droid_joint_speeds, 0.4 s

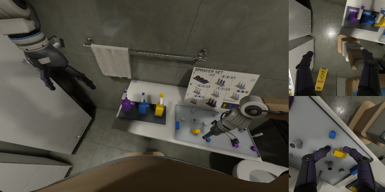R joints 77 66 -119 114 -54 -20 17, 247 -399 73, -1 0 -100, -44 90 1, 33, tips 0 -25 146, 0 25 147. L joints 145 31 -124 113 -71 41 -105, 342 255 426, 0 0 -100, 0 -100 0, 126, tips 0 75 146, 0 -74 147. Torso joints 626. Base. Camera 90 -4 688, 61 -2 -79, -3 -100 0

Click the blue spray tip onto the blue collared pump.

[-0.16, 0.14, -0.01, -0.07, 0.18, -0.04, 0.18, 0.74, 0.000, 0.000, 0.000, 0.000, 0.000, 0.000, 0.00, 0.00, 0.00, -0.01, 0.00, 0.00, -0.01, 0.00, 0.000, 0.000, 0.000, 0.000, 0.000, 0.000, 0.000, 0.000, 0.000, 0.000]
